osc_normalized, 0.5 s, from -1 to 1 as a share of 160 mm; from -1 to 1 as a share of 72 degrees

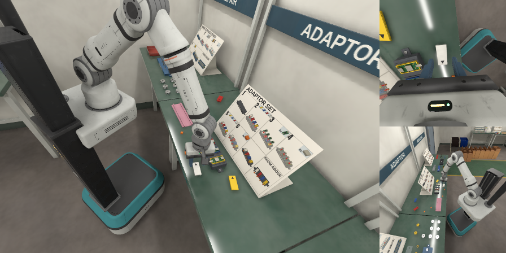R 118 -515 852, 0 0 -100, -72 69 0, 46. Base. Camera -263 -694 1480, 61 37 -70, 58 -81 7

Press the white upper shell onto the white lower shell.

[-0.002, -0.014, -0.134, 0.000, 0.000, 0.000, 0.17, 0.000, 0.000, 0.000]
